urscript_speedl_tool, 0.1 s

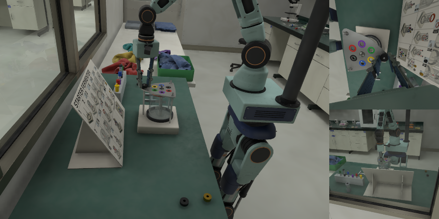R -55 435 979, 0 100 0, -91 0 -40, 26. Base. Camera 642, 4 50 87, 100 -8 0

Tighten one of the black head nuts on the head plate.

speedl(in_tool([0.000, 0.000, 0.000, 0.00, 0.00, 2.08]), a=5)
rq_move(255)
set_base([0.000, 0.000, 0.00])
